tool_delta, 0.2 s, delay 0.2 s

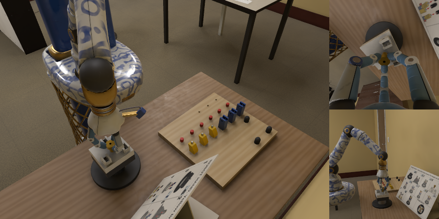R -164 568 430, -6 100 3, -31 1 -95, 19, tips 0 -16 146, 16 8 145, -16 10 146. Base. Camera 704, -1 71 71, 100 2 0

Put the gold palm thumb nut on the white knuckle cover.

R498501500507499610485t499525485i468487479m534478472 B500500500
